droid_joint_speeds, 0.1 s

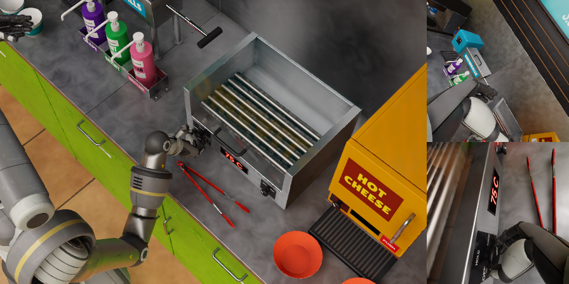R joints 34 2 -26 100 -10 -89 150, 650 -62 945, 80 42 -44, 0 -73 -69, 25, tips 13 20 104, 18 58 106, 3 58 105, -10 51 102, -23 53 92. L joints 141 55 -46 126 -86 103 -11, 346 146 1528, 65 -75 -9, -66 -63 41, 81, tips 13 10 103, 18 -89 104, 3 -89 105, -11 -90 102, -24 -88 86. Torso joints 260. Camera 70 -737 2446, 35 36 -87, 70 -71 -1

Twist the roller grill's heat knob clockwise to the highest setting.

[-0.16, -0.07, 0.36, 0.08, 0.51, 0.29, 0.01, 0.87, 0.002, -0.012, 0.000, 0.000, 0.011, 0.002, -0.004, 0.010, 0.001, 0.000, 0.000, 0.000, 0.000, 0.000, 0.000, 0.00, 0.01, 0.00, 0.00, 0.00, 0.00, -0.01, 0.00, 0.000, 0.000, 0.000, 0.000, 0.000, 0.000, 0.000, 0.000, 0.000, 0.000, 0.000, 0.000, 0.000, 0.000, 0.000, 0.000]
